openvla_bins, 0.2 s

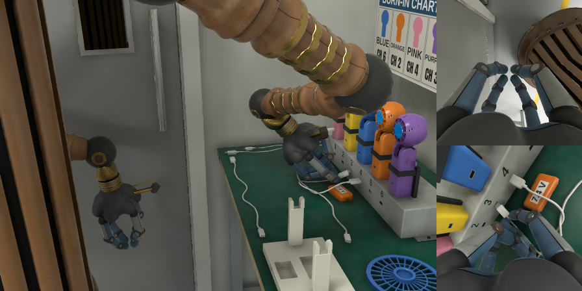R 320 83 1261, 70 69 19, -70 62 34, 0, tips 0 34 115, 14 -1 180, 0 -8 139, -10 0 179. L -250 263 1269, 16 87 46, 82 14 -56, 16, tips 0 18 179, 18 0 178, 0 -18 179, -17 0 178. Base. Camera 1386, -4 -92 -38

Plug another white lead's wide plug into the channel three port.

129 129 128 128 128 128 0 128 128 127 123 129 126 128 128 128 128 128 128 128 128 128 128 128 128 21 128 128 128 128 128 128 128 128 128 128 128 128 128 128 128
